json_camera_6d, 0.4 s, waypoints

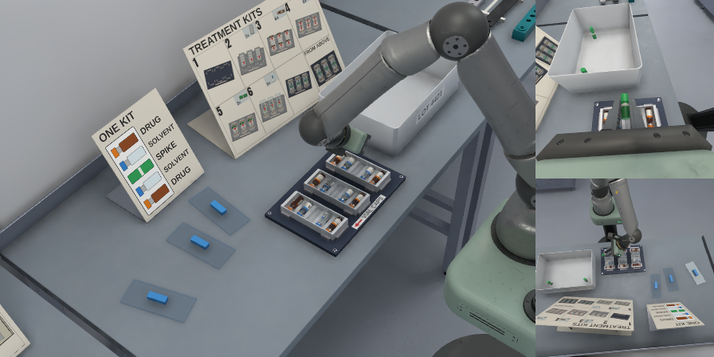R 209 -90 1728, 48 6 87, 78 41 -46, 15. Camera 1312, -6 -69 -72
{"arm": {"position": [0.209, -0.090, 1.728], "rotation": [0.391, -0.908, -0.148, 0.785, 0.414, -0.461], "gripper": 0.015}}

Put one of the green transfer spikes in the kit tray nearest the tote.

{"arm": {"position": [0.206, -0.045, 1.757], "rotation": [0.343, -0.909, -0.235, 0.783, 0.415, -0.463], "gripper": 0.011}}
